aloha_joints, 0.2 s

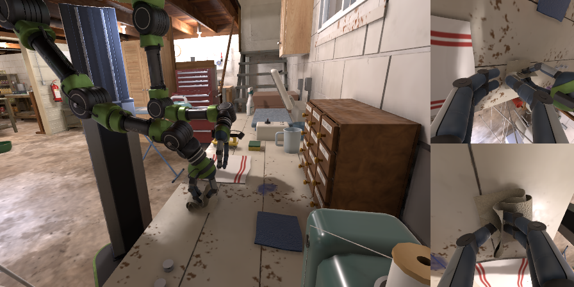R joints -37 31 49 16 -46 167, 547 173 872, -15 5 -99, -70 -71 7, 0, tips 0 -9 147, 12 8 148, -12 7 147. L joints 34 -7 100 67 -81 98, 482 292 938, 33 -33 -88, 63 -62 47, 9, tips 0 13 145, 12 -13 147, -12 -12 147. Torso joints 754. Camera 1137 -127 1278, -81 49 -31, 53 85 -5
[0.588, -0.117, 1.751, 1.168, -1.409, 1.703, 0.07, 0.000, 0.013, 0.145, 0.012, -0.013, 0.147, -0.012, -0.012, 0.147, -0.637, 0.546, 0.849, 0.274, -0.798, 2.909, 0.00, 0.000, -0.009, 0.147, 0.012, 0.008, 0.148, -0.012, 0.007, 0.147, 0.754]

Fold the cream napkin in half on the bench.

[0.583, -0.117, 1.752, 1.167, -1.405, 1.705, 0.07, 0.000, 0.013, 0.146, 0.012, -0.013, 0.147, -0.012, -0.012, 0.147, -0.637, 0.545, 0.846, 0.277, -0.793, 2.907, 0.00, 0.000, 0.004, 0.141, 0.012, -0.004, 0.143, -0.012, -0.003, 0.143, 0.754]
